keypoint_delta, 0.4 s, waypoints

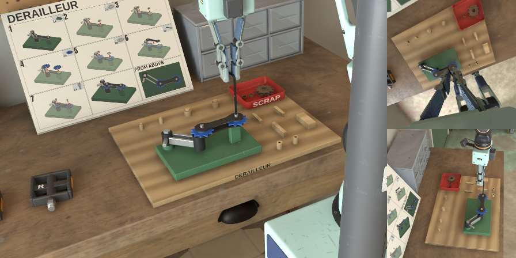R 30 481 971, -1 100 0, 97 1 26, 10. Base. Camera 1555, -5 53 84, 100 9 0

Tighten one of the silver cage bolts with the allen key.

R501501501511500498490500501 B500500500
